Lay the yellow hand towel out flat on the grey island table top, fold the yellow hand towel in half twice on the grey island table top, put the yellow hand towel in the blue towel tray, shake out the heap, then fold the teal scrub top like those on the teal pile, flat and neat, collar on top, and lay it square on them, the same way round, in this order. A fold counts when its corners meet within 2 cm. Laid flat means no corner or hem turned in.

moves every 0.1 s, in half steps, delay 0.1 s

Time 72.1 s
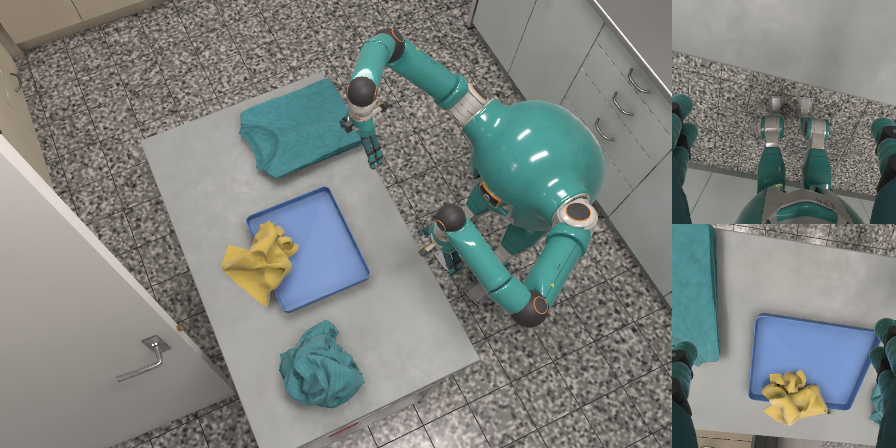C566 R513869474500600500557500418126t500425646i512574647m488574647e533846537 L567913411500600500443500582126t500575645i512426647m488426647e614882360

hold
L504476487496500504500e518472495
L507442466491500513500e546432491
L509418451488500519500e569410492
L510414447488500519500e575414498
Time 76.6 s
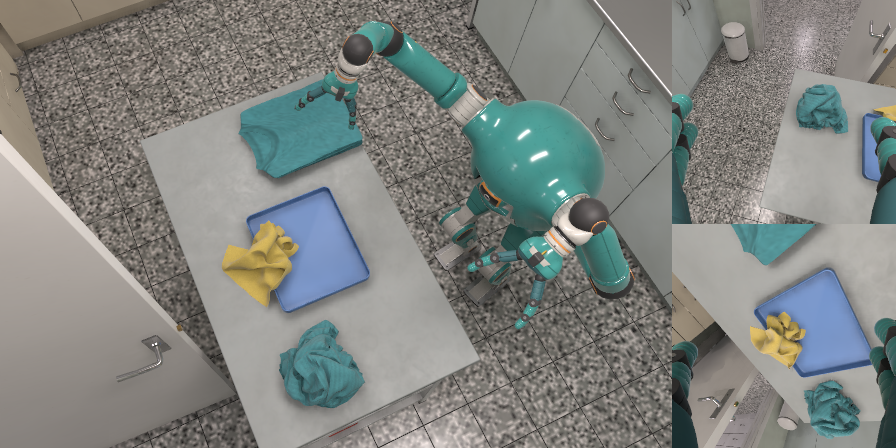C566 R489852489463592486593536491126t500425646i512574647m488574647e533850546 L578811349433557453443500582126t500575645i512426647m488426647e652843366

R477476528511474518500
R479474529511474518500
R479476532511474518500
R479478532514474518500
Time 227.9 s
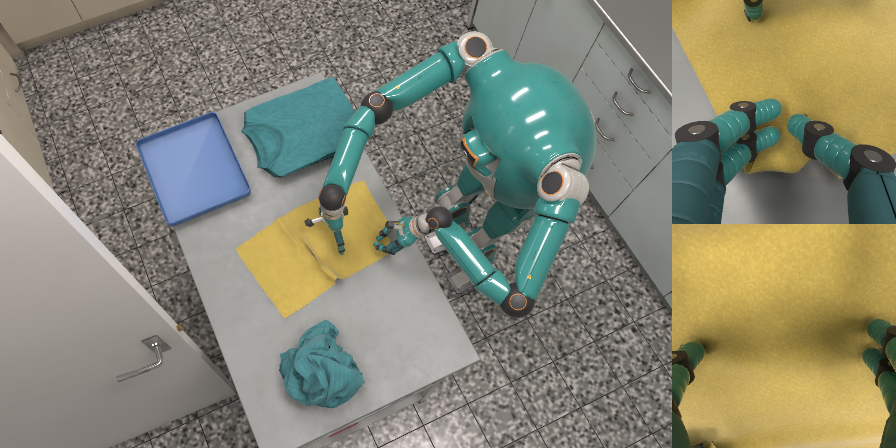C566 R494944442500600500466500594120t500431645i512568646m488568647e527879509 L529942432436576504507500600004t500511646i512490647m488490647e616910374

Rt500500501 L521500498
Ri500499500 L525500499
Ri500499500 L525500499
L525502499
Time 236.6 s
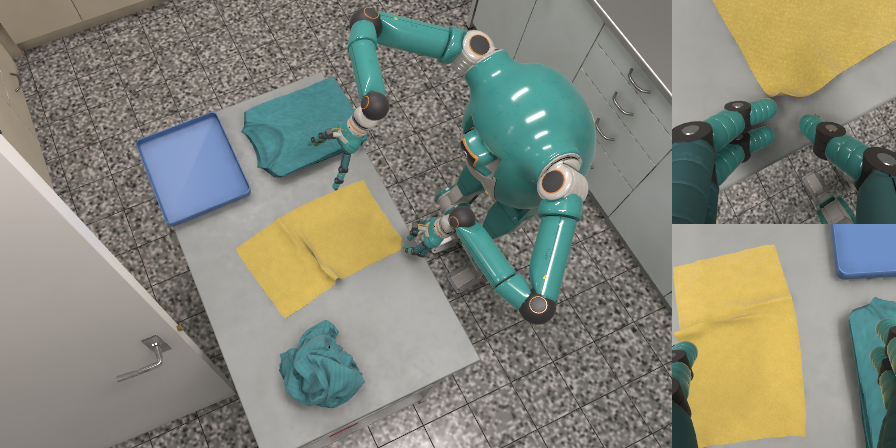C566 R490883468444579475460501592126t500425646i512574646m488574646e520847556 L553943430450586506511500599013t500518646i512488647m488487646e625894365

L501472499t500494500e497474494
L497466497t500497499i500503500m500501500
L493464496500498500500t500496498i500504499m500503498
L474454490500486500500t500500499i500500499m500499499
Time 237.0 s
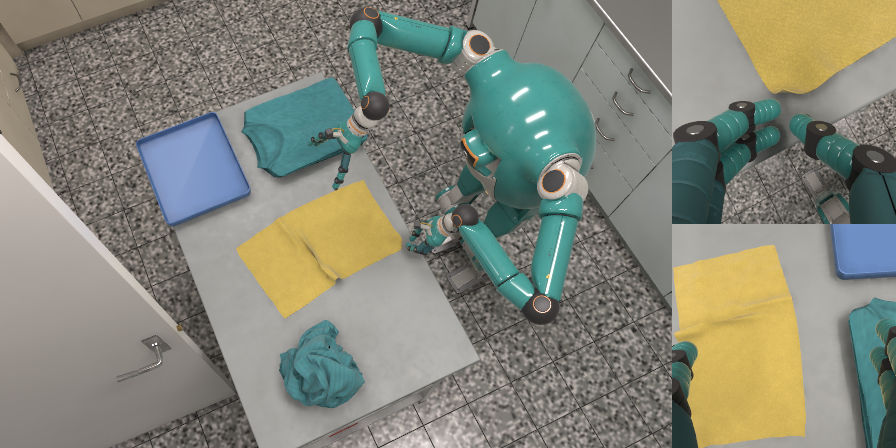C566 R490883468444579475460501592126t500425646i512574646m488574646e520847556 L553937429450586506511500599005t500512645i512491647m488490647e624888364

L454442485500472500500t500502500i500497500m500497500
L443438486500466500500t500513501i500485501m500486501
L440436486500464500500t500505501i500493501m500494501
L440436483500464500500t500511500i500488500m500489500
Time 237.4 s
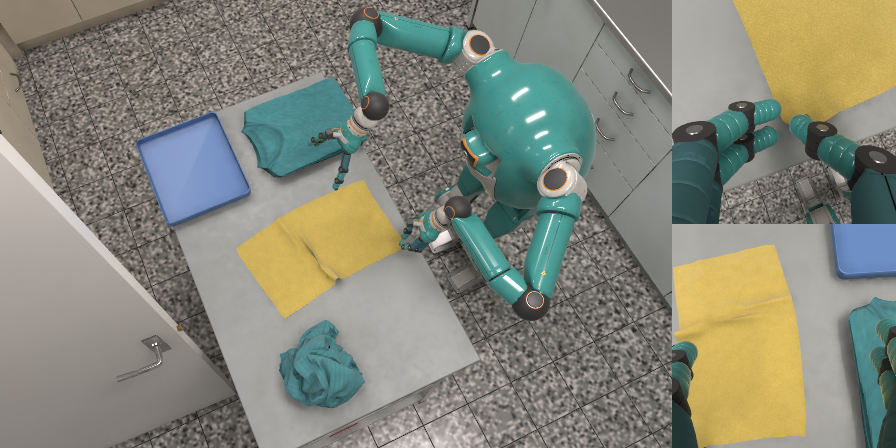C566 R490883468444579475460501592126t500425646i512574646m488574646e520847556 L544925426450586496491500600016t500518645i512485647m488484646e612884368

L440436483500466500500t500503500i500496500m500496500
L440436483500466500500t500511500i500489500m500489500
L444440487500468500500t500516500i500483500m500483500
L464462492500480500500t500523500i500476500m500477500
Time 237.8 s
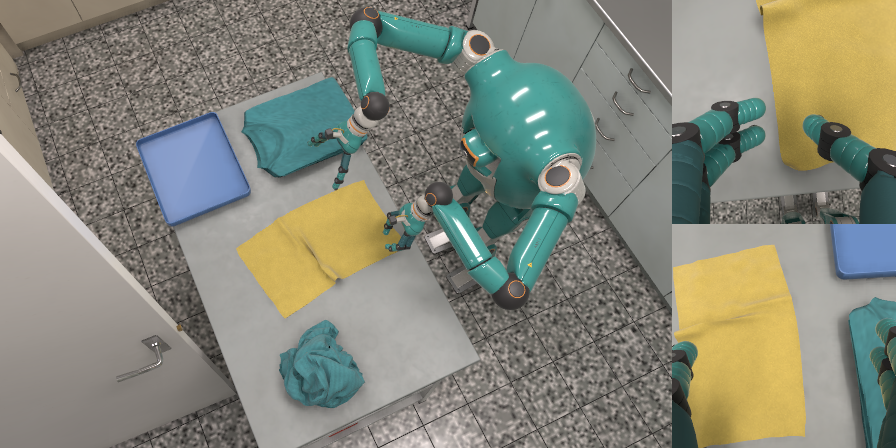C566 R490883467444579475460501592126t500425646i512574646m488574646e520847556 L532913423452587485469499595030t500524645i512477647m488477647e602880372

L489486498499492501500t500525500i500475500m500475500
hold
hold
hold
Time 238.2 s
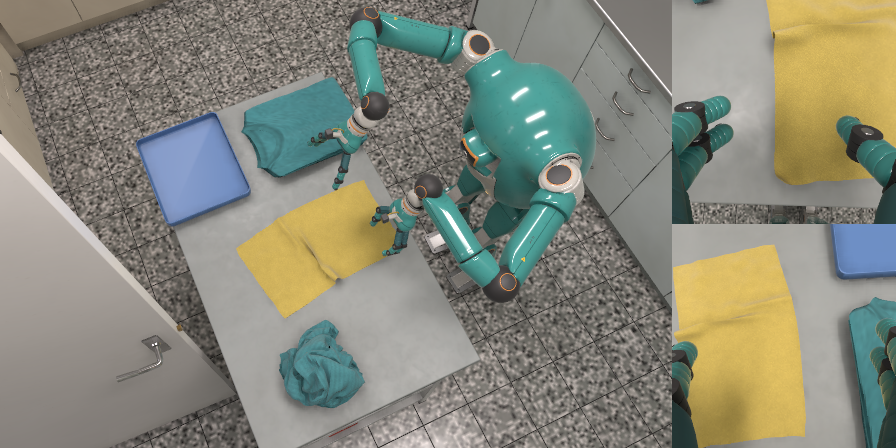C566 R490883467444579475460501592126t500425646i512574646m488574646e520847556 L528907422454586480460500592083t500551646i512451647m488451647e598877375

hold
L499502499
L500502497
hold
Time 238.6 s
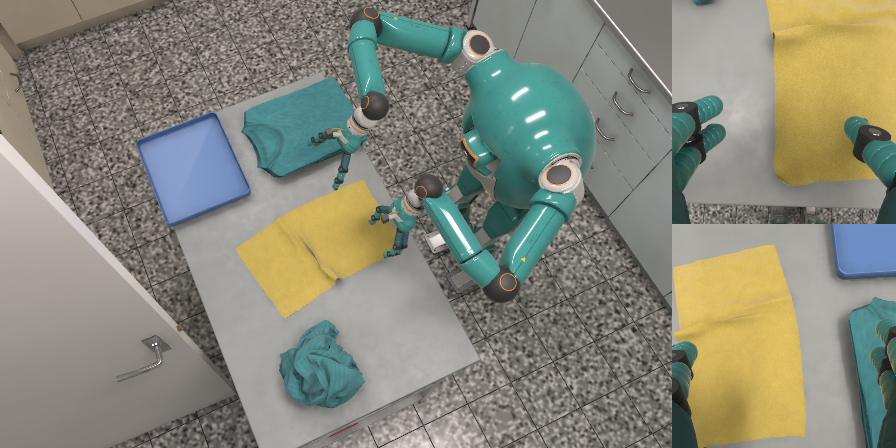C566 R490883467444579475460501592126t500425646i512574646m488574646e520847556 L528908421453586480460500592090t500554646i512448647m488447647e598877375

hold
hold
L498528511505500486500t500496500m500501500
L498554523511500473500t500491500i500504500m500504500
L498566526514500467500t500493500
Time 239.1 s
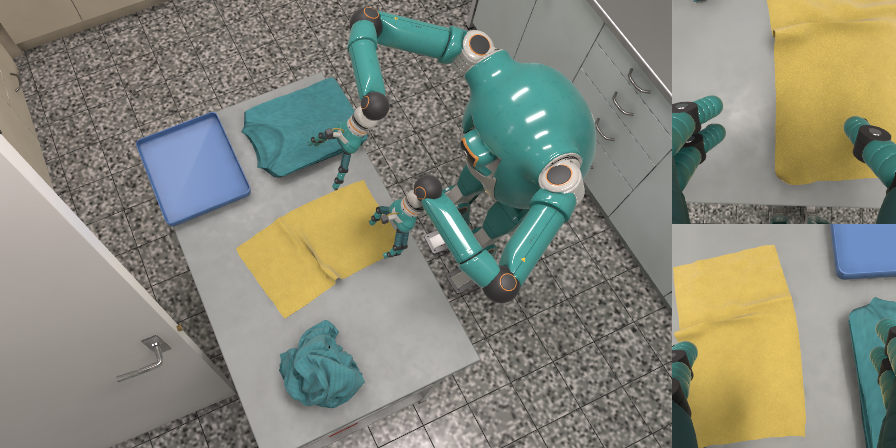C566 R490883467444579475460501592126t500425646i512574646m488574646e520847556 L528912423460590482460500592088t500552646i512448647m488448647e596879377

L498562526514500467500t500497500i500508500m500508500
L500562527514500467500i500504500m500504500
L503562527514500467500t500496500i500507500m500507500
L503562527513500468500t500492500
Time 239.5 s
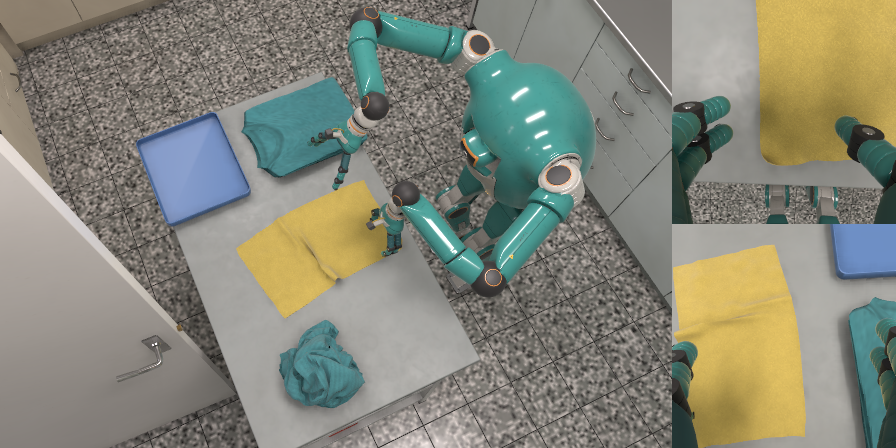C566 R490883468444579475460501592126t500425646i512574646m488574646e520847556 L528926429483598492460500592076t500547646i512454647m488454647e590885383

L501558525513500471500i500505500m500505500
L501544517509500481500t500498500i500505500m500505500
L500532506t500499500i500502500m500502500
L500526500t500493499i500506499m500506499
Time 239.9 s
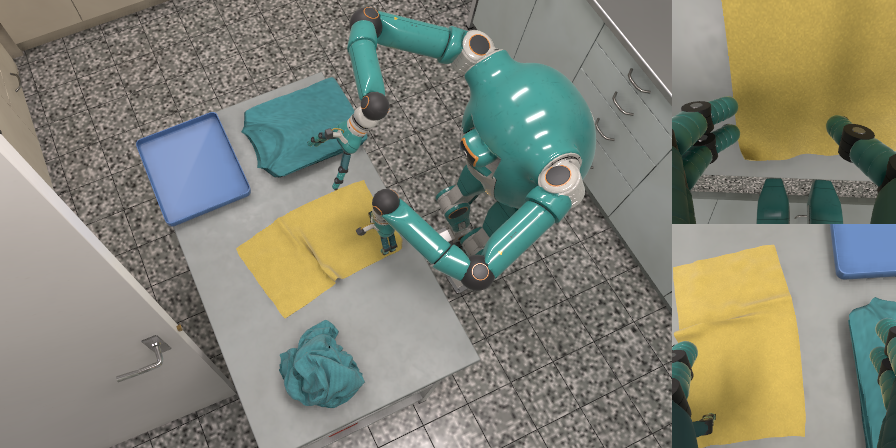C566 R490883468444579475460501592126t500425646i512574646m488574646e520847556 L529937433501600500460500592064t500541646i512460647m488460647e587890387

L500526500t500497500i500502500m500502500
L499524501t500491499i500508499m500508499
L499522501t500502500i500499500m500499500
L500514500t500503500
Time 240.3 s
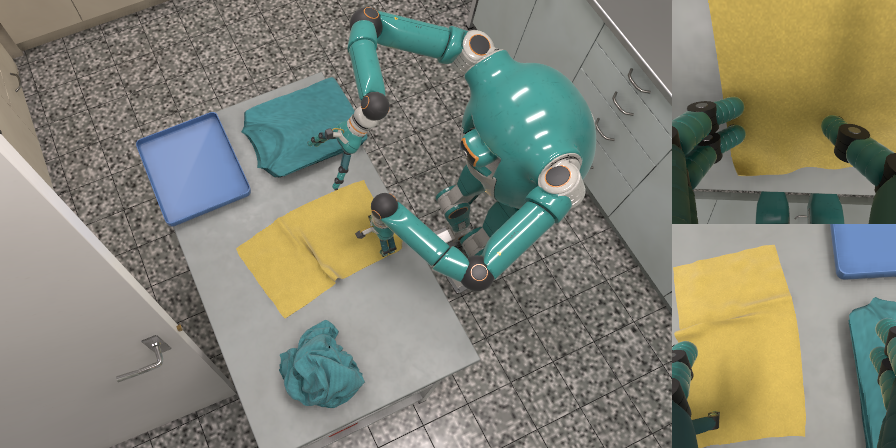C566 R490883467444579475460501592126t500425646i512574646m488574646e520847556 L529942433501600500460500592052t500535645i512465646m488465646e587893388

hold
hold
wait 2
L500502500
hold
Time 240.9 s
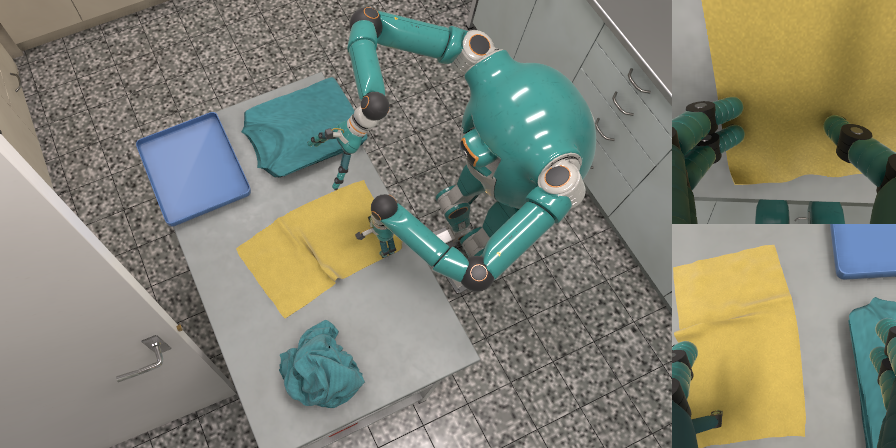C566 R490883468444579475460501592126t500425646i512574646m488574646e520847556 L529943433500600500460500592059t500539645i512462646m488462646e587893388

L500504500
hold
L500504500
hold
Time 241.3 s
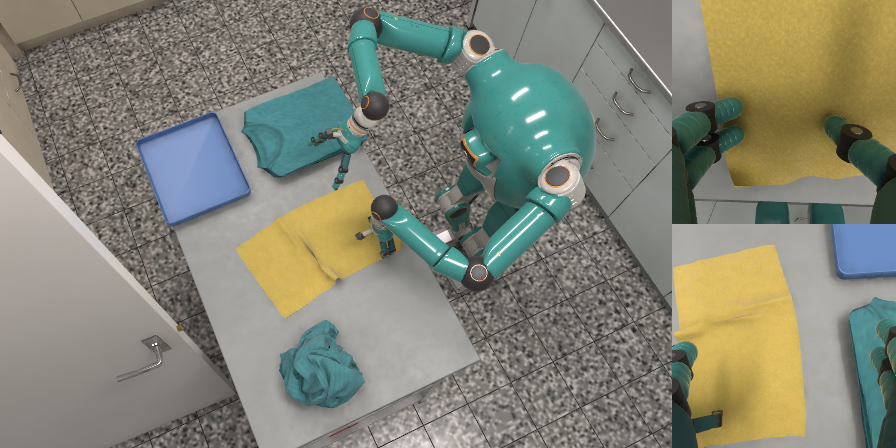C566 R490883468444579475460501592126t500425646i512574646m488574646e520847556 L529944433500600500460500592059t500539645i512462646m488462646e587893388

R500500500
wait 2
L504502501
L513502504i500500501
L522502506m500500501
L526502507
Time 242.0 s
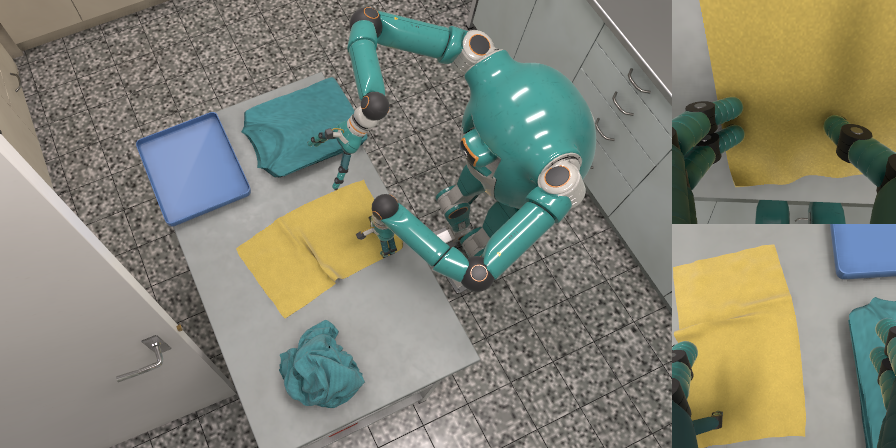C566 R490883468444579475460501592126t500425646i512574646m488574646e520847556 L530944434500600500460501592059t500539645i512462646m488462646e588893387

L525502509
L523502507i500499500
L523502507m500499500
L524502506
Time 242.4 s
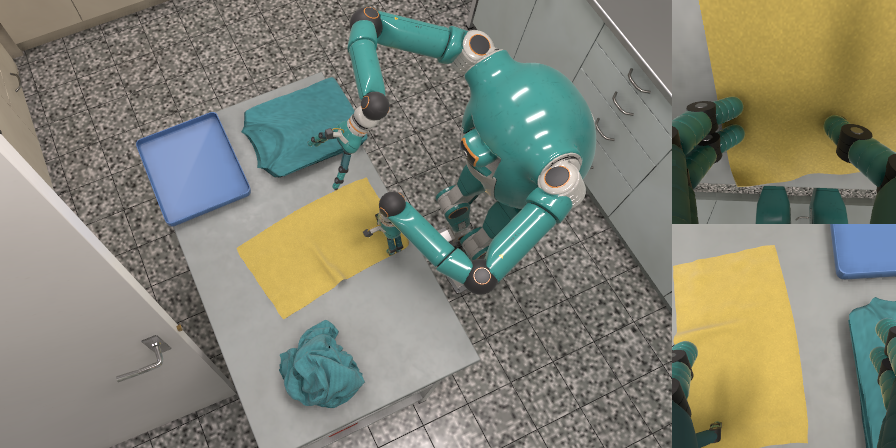C566 R490883468444579475460501592126t500425646i512574646m488574646e520847556 L535944436500600500460501592059t500539645i512462647m488462647e590894385

L524502506
L525502509
L519502506
L509502502
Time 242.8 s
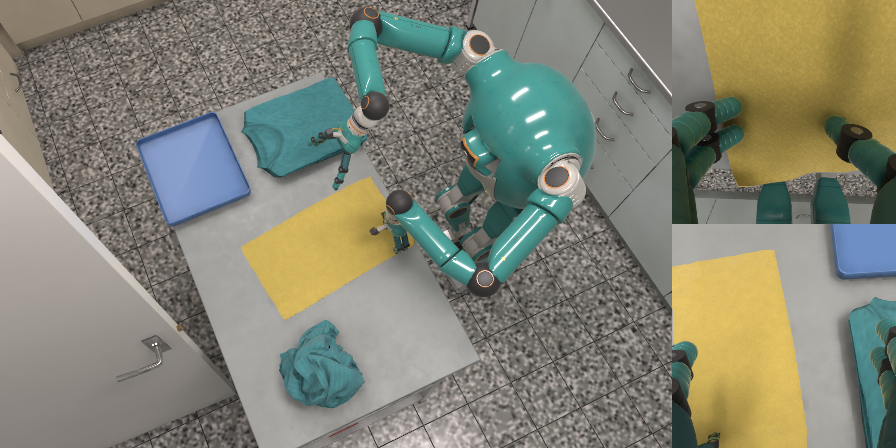C566 R490883468444579475460501592126t500425646i512574646m488574646e520847556 L540944437500600500460500592060t500539645i512461647m488462647e592895384

hold
hold
L504502501i500501500
L507502504
L509502502
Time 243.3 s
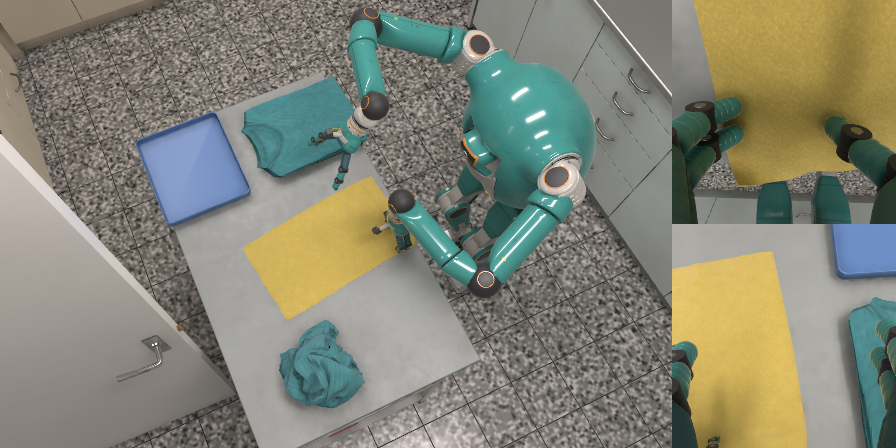C566 R490883468444579475460501592126t500425646i512574646m488574646e520847556 L541944437500600500460500592060t500539645i512462647m488462647e592895384

L509502502
L509502502m500500499
L509502505
L509502505
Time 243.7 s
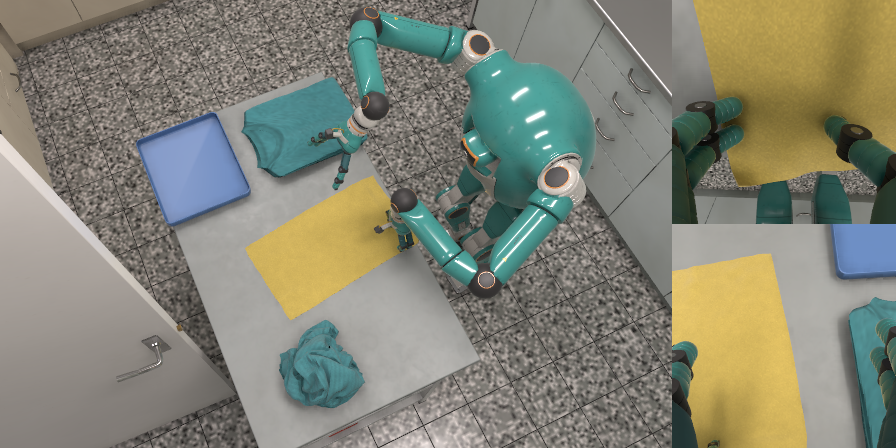C566 R490883468444579475460501592126t500425646i512574646m488574646e520847556 L543944438500600500460500592060t500539645i512462647m488462647e593895383

L507502504
L507502504m500500501
L509502502
L509502502
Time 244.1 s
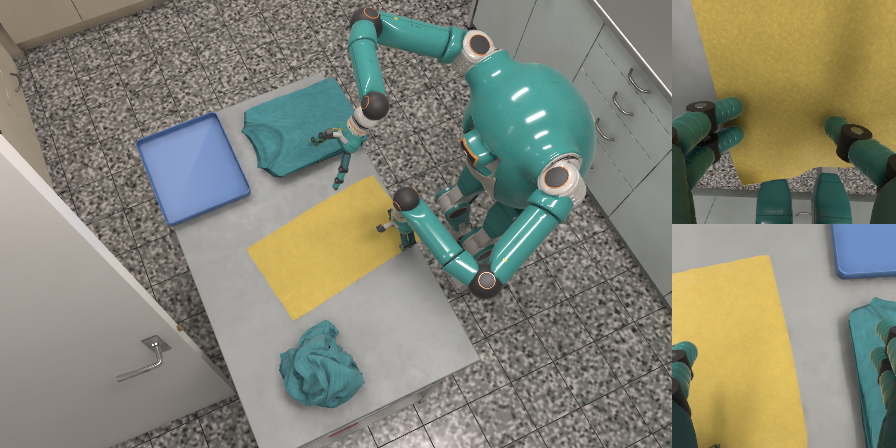C566 R490883468444579475460501592126t500425646i512574646m488574646e520847556 L544944439500600500460500592060t500539645i512462647m488462646e593895383

L507502504
L509502505
L509502505
L509502505
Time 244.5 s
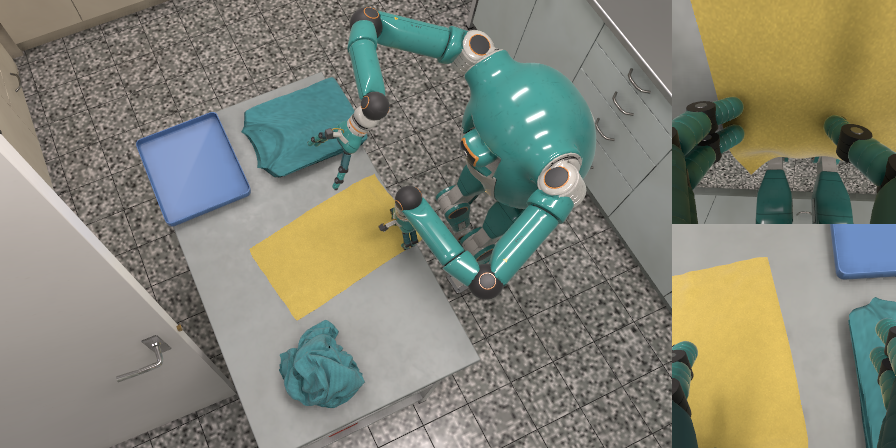C566 R490883468444579475460501592126t500425646i512574646m488574646e520847556 L546944440500600500460501592059t500539645i512462647m488462647e593896383

L509502505
L509502505i500499500
L507502504
L509502502
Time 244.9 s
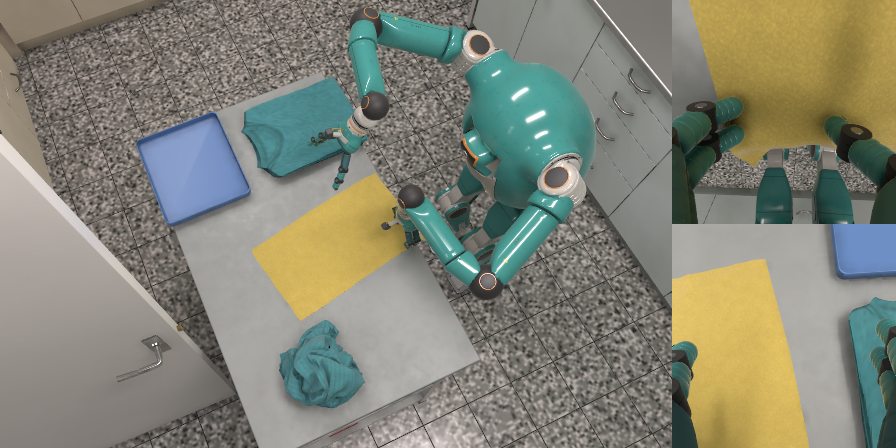C566 R490883468444579475460501592126t500425646i512574646m488574646e520847556 L548944441500600500460501592060t500539645i512462647m488462647e594896383

L509502502
L507502504
L509502505e500494497
L509502505m500499500
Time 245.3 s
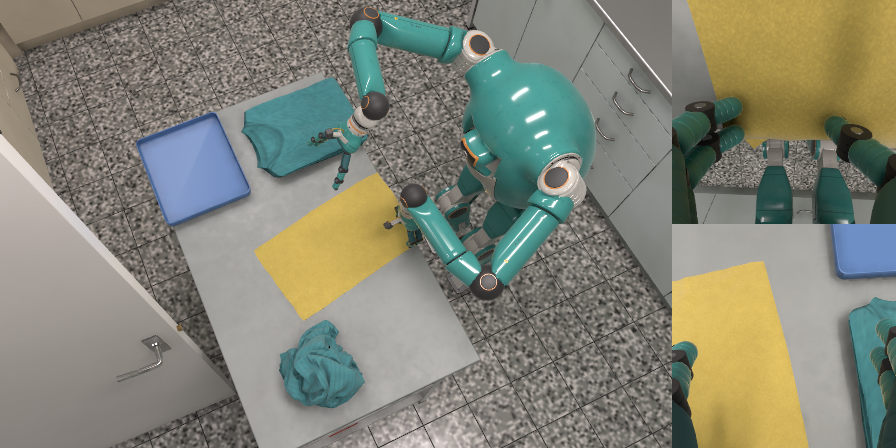C566 R490883468444579475460501592126t500425646i512574646m488574646e520847556 L550944441501600500460501592060t500539645i512462646m488462647e594896382

L507502504e500484494
L507502504
L507502504
L507502504
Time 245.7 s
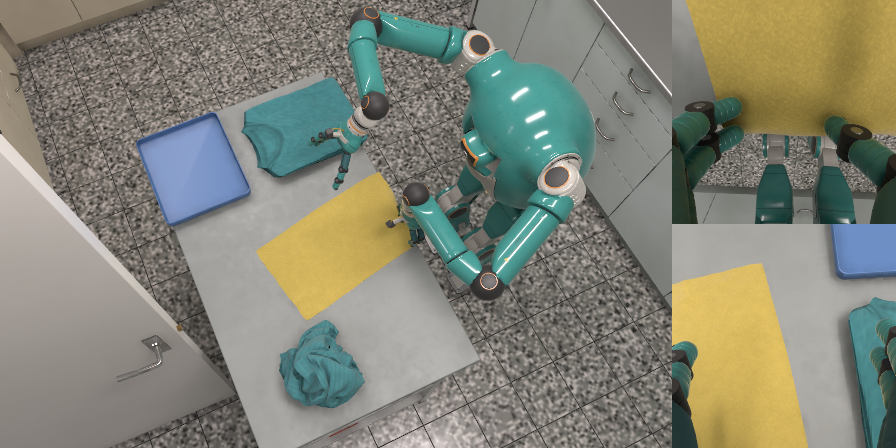C566 R490883468444579475460501592126t500425646i512574646m488574646e520847556 L551944442500600499460501592060t500539645i512462646m488462647e594894382

L507502504i500500501
L507502504m500501500
L507502504
L506502503i500501500
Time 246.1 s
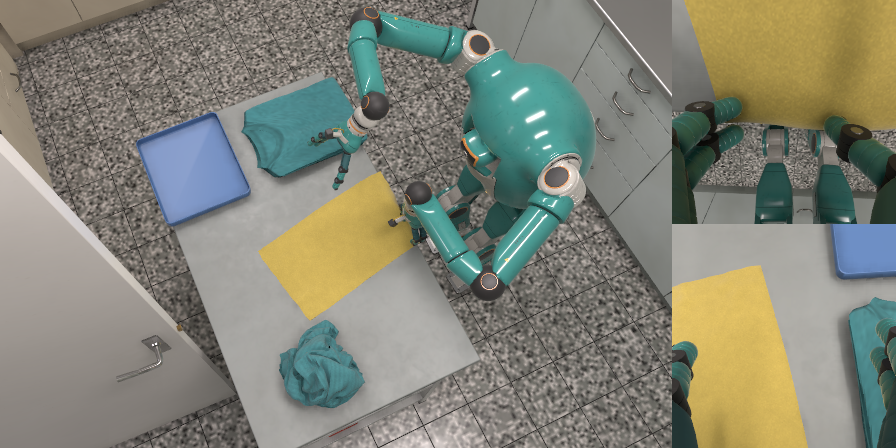C566 R490883468444579475460501592126t500425646i512574646m488574646e520847556 L553944443500600499460501592060t500539645i512462647m488462647e594894381

L504502501
hold
hold
hold
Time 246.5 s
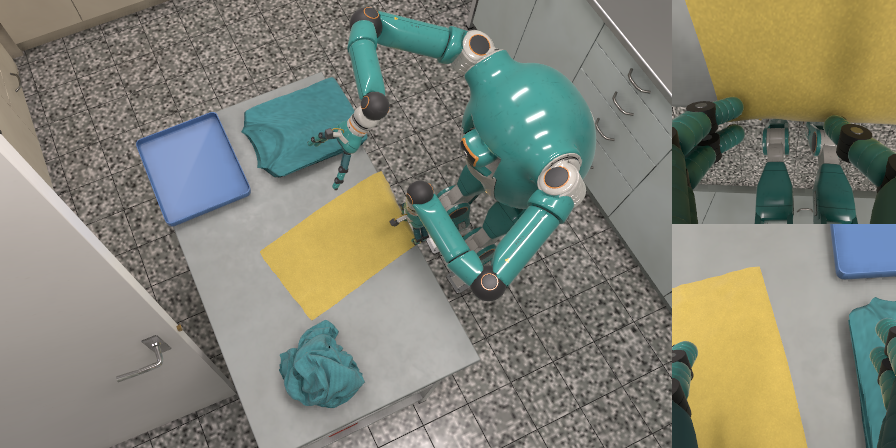C566 R490883468444579475460501592126t500425646i512574646m488574646e520847556 L554944443500600499460501592059t500539645i512463646m488462647e594894381

hold
Li500499501
hold
hold
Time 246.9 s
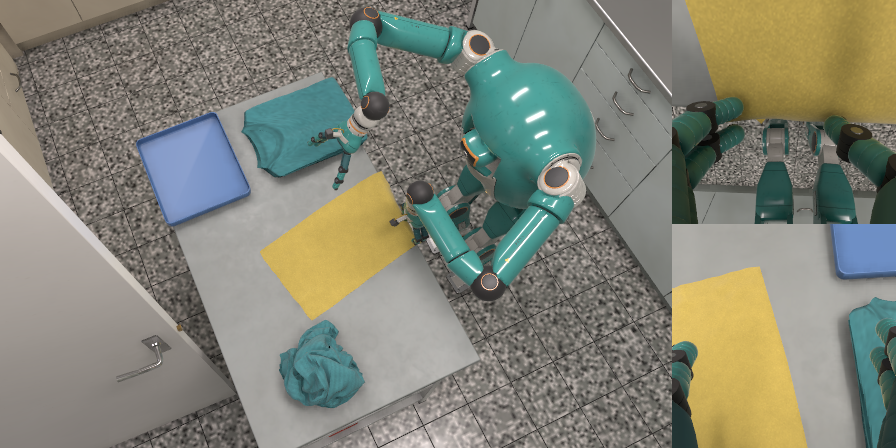C566 R490883468444579475460501592126t500425646i512574646m488574646e520847556 L554944443500600500460501592059t500539645i512462646m488462647e594894381

hold
hold
hold
hold
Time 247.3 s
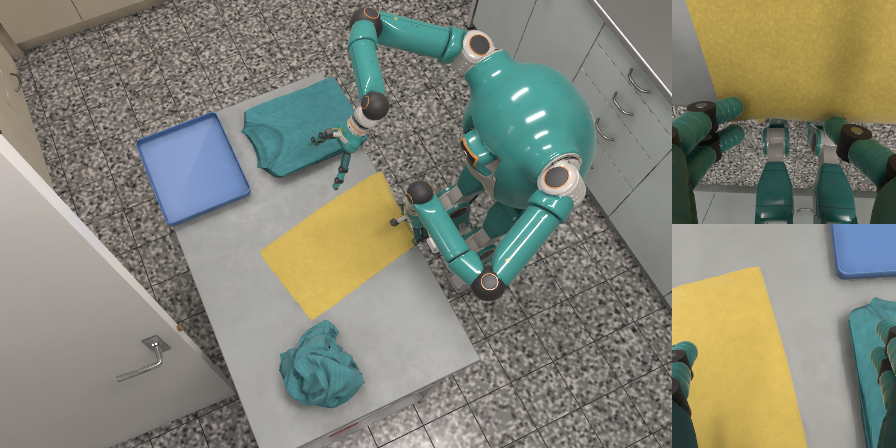C566 R490883468444579475460501592126t500425646i512574646m488574646e520847556 L554944443500600499460501592059t500539645i512463647m488462647e594894381

hold
hold
Li500498500
hold
